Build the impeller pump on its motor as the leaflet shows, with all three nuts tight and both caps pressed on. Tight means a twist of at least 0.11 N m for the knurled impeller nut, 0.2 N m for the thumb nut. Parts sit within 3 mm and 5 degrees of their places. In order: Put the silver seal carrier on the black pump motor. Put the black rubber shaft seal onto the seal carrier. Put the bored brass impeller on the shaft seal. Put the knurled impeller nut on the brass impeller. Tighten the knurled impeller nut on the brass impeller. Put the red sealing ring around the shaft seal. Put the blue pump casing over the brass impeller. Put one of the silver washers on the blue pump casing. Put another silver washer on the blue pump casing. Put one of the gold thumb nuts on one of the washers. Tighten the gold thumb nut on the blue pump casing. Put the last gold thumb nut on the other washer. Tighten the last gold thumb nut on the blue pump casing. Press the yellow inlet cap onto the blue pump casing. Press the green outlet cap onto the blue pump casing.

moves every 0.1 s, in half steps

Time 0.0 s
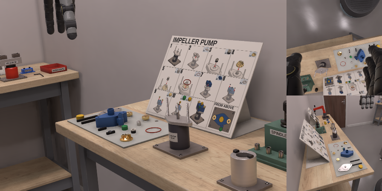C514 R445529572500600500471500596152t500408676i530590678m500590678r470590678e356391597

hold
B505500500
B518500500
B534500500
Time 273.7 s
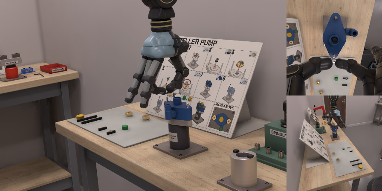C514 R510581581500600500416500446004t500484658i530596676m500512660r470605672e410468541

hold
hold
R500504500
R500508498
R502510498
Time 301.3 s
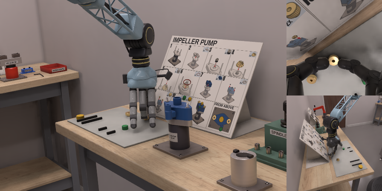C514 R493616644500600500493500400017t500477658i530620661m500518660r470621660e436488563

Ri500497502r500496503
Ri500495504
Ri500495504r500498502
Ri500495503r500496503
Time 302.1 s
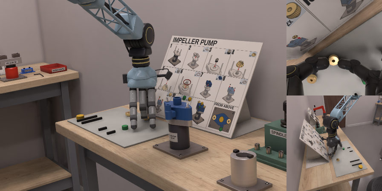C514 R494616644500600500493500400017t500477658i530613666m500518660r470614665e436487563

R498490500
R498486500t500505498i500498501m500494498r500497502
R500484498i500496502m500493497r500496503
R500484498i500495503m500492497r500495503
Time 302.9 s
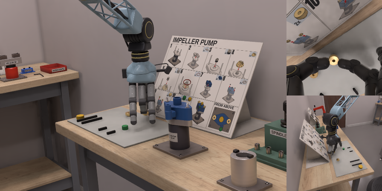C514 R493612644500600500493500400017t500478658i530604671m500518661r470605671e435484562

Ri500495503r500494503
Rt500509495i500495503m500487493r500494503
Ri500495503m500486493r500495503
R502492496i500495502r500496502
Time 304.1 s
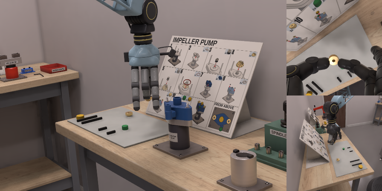C514 R497595629500600500493500400017t500478658i530595676m500518661r470595676e426475554

R515470444
R515468444
R515466444
R513466446e474490476
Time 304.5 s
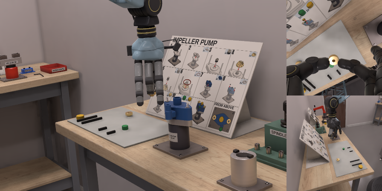C514 R500588617500600500493500400017t500478658i530595676m500518661r470595676e421471549

R513468444
R512470443
R514468442
R513468444
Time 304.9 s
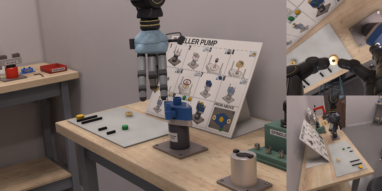C514 R502581606500600501492501400016t500478658i530588679m500518661r470595676e415469545

R514468442t500509496
R520468436
R525474429
R517490432
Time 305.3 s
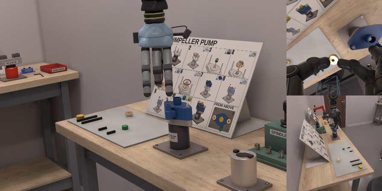C514 R506576593500600501492501400012t500479661i530592677m500515660r470595676e411467542

R516496440t500513492m500482492e486514485
R515502444m500485494
R513510446
R508518463t500514493m500482491
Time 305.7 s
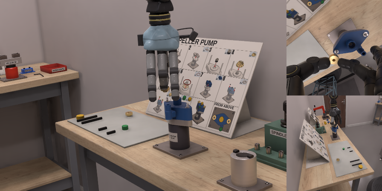C514 R509577581500600500493500400015t500479659i530594676m500518663r470595676e408470539

R505524485
R502520498
hold
hold
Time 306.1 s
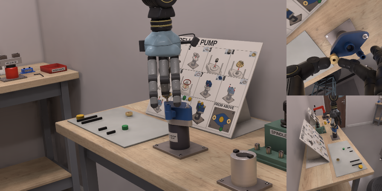C514 R509580580500600500493500400015t500480660i530594676m500518663r470595676e409473538

hold
R500500500t500512494m500480489
R500502498
hold
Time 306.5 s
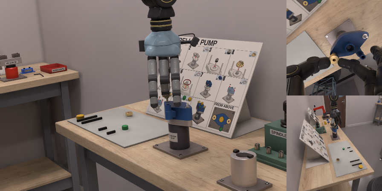C514 R509581580500600500493500400015t500480660i530594676m500518663r470595676e409472538

R500504498
hold
R500504498
R500504498
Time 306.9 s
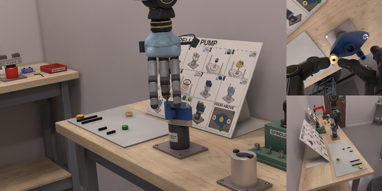C514 R510581580500600500493500400015t500479660i530594676m500518663r470595676e409473538

R502504498
R502504498
R500504498
R500504498
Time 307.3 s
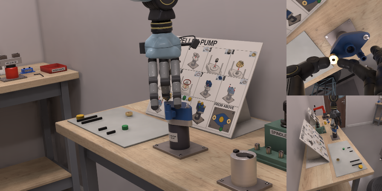C514 R510582580500600500493500400014t500479661i530594676m500517663r470595676e409473538

hold
hold
R500504500500520500500
R500504500500544500500
R500504500500564500500
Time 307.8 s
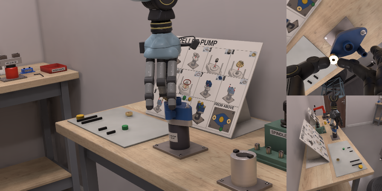C514 R510582580500600500473500404015t500479661i530594676m500517663r470595676e409472539

R502504500500576500500
R502504500500584500500e507484509
R502504500500586500500
R502504500500586500500
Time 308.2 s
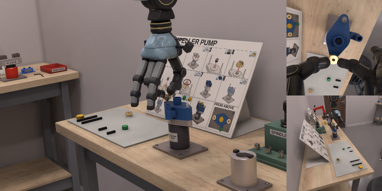C514 R510582581500600500423500436015t500479661i530594676m500517663r470595676e410468541

R502504500500584500500
R502504500500584500500
R502504500500586500500
R502506500500586500500
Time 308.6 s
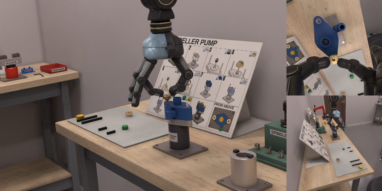C514 R510582581501600500400501493015t500479661i530594676m500517663r470595676e412462544

R502506500500582502500
R502506498500564502500e507492511
R502506498500544500500
R502506498500522500500
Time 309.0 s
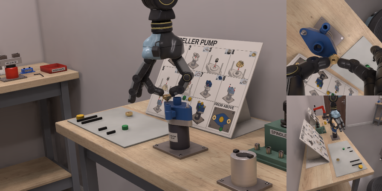C514 R510582581500600500406500533015t500479661i530594676m500517663r470595676e413459547

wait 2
R500506498t500510494m500485492
Rt500503498m500495498
Rt500499500m500500501
Rm500501500
Rt500498500
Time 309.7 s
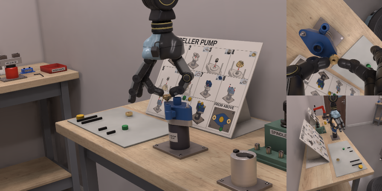C514 R510582581500600500406500534016t500479660i530594676m500518662r470595676e413459548

Rt500498500m500502500
Rt500496500i500502499m500504500r500502499
Rt500494499i500511494m500508500r500511495
Rt500497498i500517491m500506499r500516491
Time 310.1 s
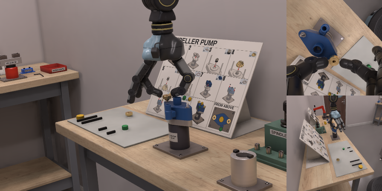C514 R510583580500600500406500534026t500474660i530600673m500523662r470601673e413459547

Rt500500498i500517490m500502498r500516490
R500500502500498500500i500515490m500499499r500515490
R500500500500480500500i500513490m500498499r500511493
R500500500500458500500i500510492r500508494
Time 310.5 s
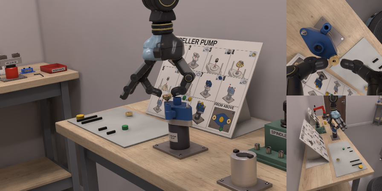C514 R510583581500600500403500525025t500475658i530620661m500523660r470620661e413460547

R498500498500438500500i500507495r500506495
R498500498500424500500
R498500498500418500500
R500500498500416500500
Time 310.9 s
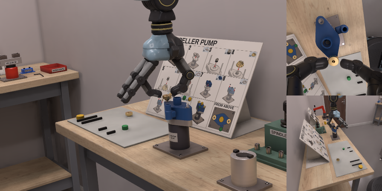C514 R510583580500600500405500470025t500475658i530625657m500523660r470624657e412464544

R500502500500416500500
R500502498500416500500
R500500498500418500500e492528483
R500500498500418500500
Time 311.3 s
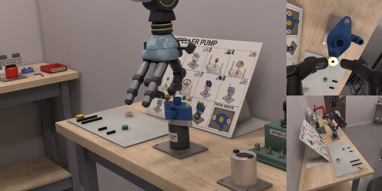C514 R510583580500600500440500420025t500475658i530625657m500523660r470624657e411469541

R502502500502416500500
R500502502502420500500
R500500500500438500500
R500498500500458500500
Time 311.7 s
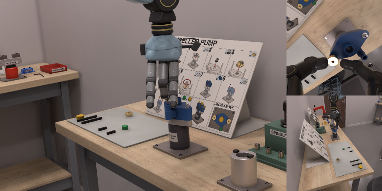C514 R510583580500600500487500401025t500475658i530625657m500523660r470624657e410474539

R500500500500480500500
R500502500500494500500
R500500500
hold
Rt500502500m500498500
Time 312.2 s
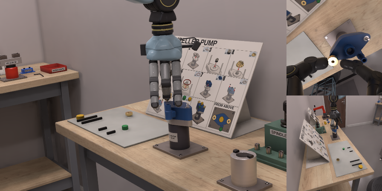C514 R510583580500600500493500400025t500475658i530625657m500523660r470624657e410474538

R498500502t500505500m500495500
R498502504m500495500
R498502502t500500499m500500499
R498502500500504500500t500501498i500498501m500498498r500499501
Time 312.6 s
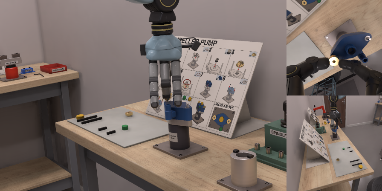C514 R510583580500600500493500400019t500478658i530624657m500520660r470624657e410474538

R498502498500524500500i500496503m500497498r500495504
R500500500500548500500t500502499i500494505m500496499r500493506
R500500500500568500500i500495504r500493506
R500500500500580500500t500503499i500494504r500494504e503484508
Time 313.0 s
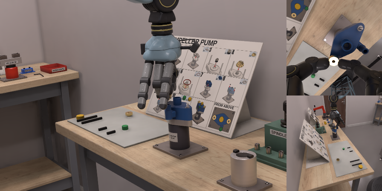C514 R510583580500600500456500410017t500477657i530618662m500518659r470617663e410472539

R500500500500584500500i500495504m500497499
R500500500500586500500r500497502
R502500500498586500500i500497502m500496499
R502500498498588500500t500504499i500497502r500498502
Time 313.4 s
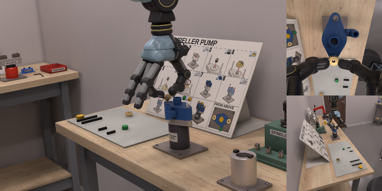C514 R510583581500600500411500454017t500478657i530613666m500518659r470614666e411467542

R500502498500588500500i500496503m500494498r500496503
R500502498500588500500t500505498i500496503r500495503e505482512
R500502496500586500500i500495503m500492497
R502502496500572500500t500506497i500495503r500496503
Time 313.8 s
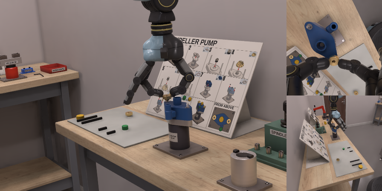C514 R510583581500600500401500515017t500478658i530608669m500518659r470608669e413462545

R502502496500554500500i500496503m500491496r500496502
R502502496500532500500t500507497i500496502m500490496r500495503
Ri500495502m500489495r500496502
Rt500508497i500496502m500488495r500495502
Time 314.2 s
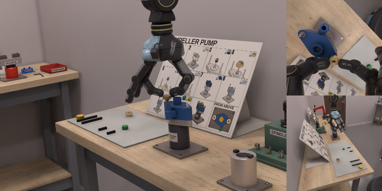C514 R510583581500600500406500535017t500478658i530602672m500518660r470603672e413460547

Rt500508496i500496502m500487494r500495503
Ri500496502m500488494r500496502
Rt500503498i500499500m500494497r500500501
Rt500499500i500502499m500499500r500503498
Rm500501500
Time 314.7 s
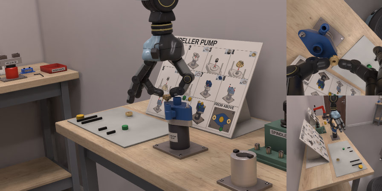C514 R510583581500600500406500535017t500478658i530600674m500519660r470601674e413460547

Rt500498500
Rm500502500
Rt500497500m500502500
Rt500496500m500504500
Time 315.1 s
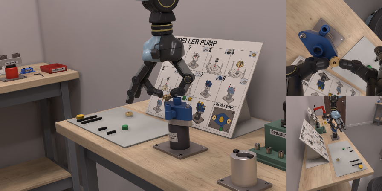C514 R510584580500600500406500534021t500477658i530601673m500521659r470602672e413460547

Rm500504500
Ri500507496r500506497
Rt500499500i500514491r500514492
R498500500500482500500i500515490r500516489
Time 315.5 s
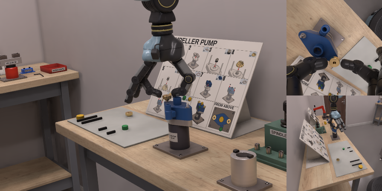C514 R510584580500600500406500534027t500474658i530608669m500524660r470609669e413460547

R498500500500458500500i500513491r500513490
R498500500500436500500i500509493r500509493
R500500502500422500500i500507495r500506495
R500500502500414500500
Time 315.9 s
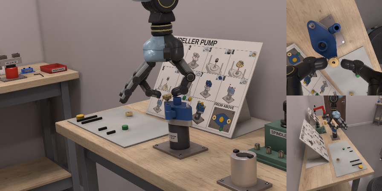C514 R510584580500600500400500492028t500473658i530622659m500524660r470623658e412463544

R500500502500414500500i500502498
R498500500500414500500i500501499
R500498500500414500500i500501499e490528483
R500498500500412500500
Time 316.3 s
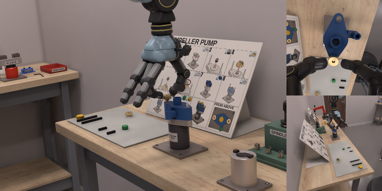C514 R510583580500600500425500434028t500473658i530625657m500524660r470624657e411469541

R500500500500414500500
R500500500500416500500
R500500500500426500500
R500500500500442500500
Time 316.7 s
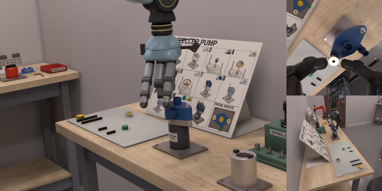C514 R510584580500600500476500403028t500473658i530625657m500524660r470624657e410473539

R500500500500462500500
R498500500500482500500
hold
hold
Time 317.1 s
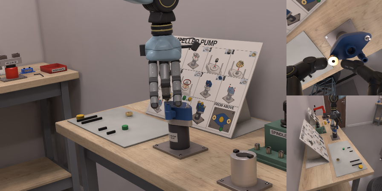C514 R510584580500600500494500400028t500473658i530625657m500524660r470624657e409474538

hold
Rt500503500m500498500
Rt500505500m500496500
hold
Rt500504500m500496500
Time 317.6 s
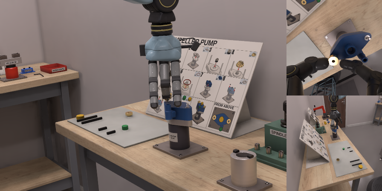C514 R510584580500600500493500400021t500477658i530625657m500521659r470624657e409474538

Rt500498500m500496500
Rt500499500m500499500
Rt500501499i500497503m500497499r500498502
Rt500504499i500494505m500496499r500494505
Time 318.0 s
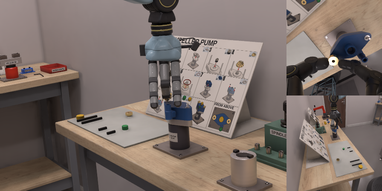C514 R510583580500600500493500400018t500476658i530624658m500518659r470623658e409474538

R500500500500512500500i500494505m500496499r500493506
R500500500500534500500r500494505
R500500500500558500500i500495504r500495504
R500500500500574500500i500495504m500496498e503488506
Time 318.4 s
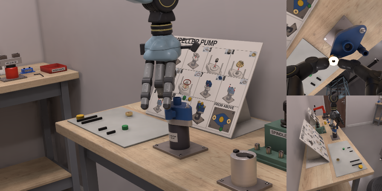C514 R510583580500600500464500407017t500477658i530617663m500518660r470616664e410472539

R500502500500582500500
R500502500500584500500
R500502500500586500500
R502502498500586500500t500504498i500499501m500495498r500498501
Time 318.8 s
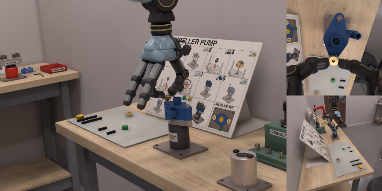C514 R510583581500600500416501446017t500477658i530614666m500518659r470615665e411468541

R502502498500588500500i500498501r500497502
R502502498500588500500t500505498m500493497r500496503
R500502498500588500500t500506498i500498501m500492497r500495503e508480515
R500502500500582502500i500495503r500495503
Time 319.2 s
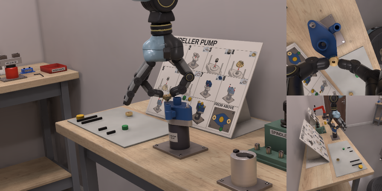C514 R510583580501600500400501507017t500478658i530612667m500518659r470609669e412463545

R500502498500566502500i500493504m500491496r500496502
R500502498500544500500t500507497i500493504m500490495r500495503
R500502498500522500500i500494504m500489495r500494503
Ri500494503m500488494r500494503
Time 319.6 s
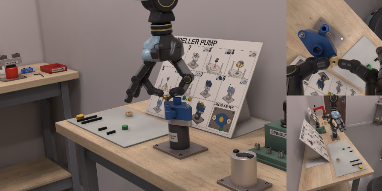C514 R510583580500600500406500535016t500478658i530604672m500518659r470603672e413460547

Rt500508496i500494503m500487494r500495503
Ri500495502r500495503
Rt500506497i500498501m500490495r500497501
Rt500502499i500501500m500497499r500501499
Rt500499500i500503499m500501500r500503498
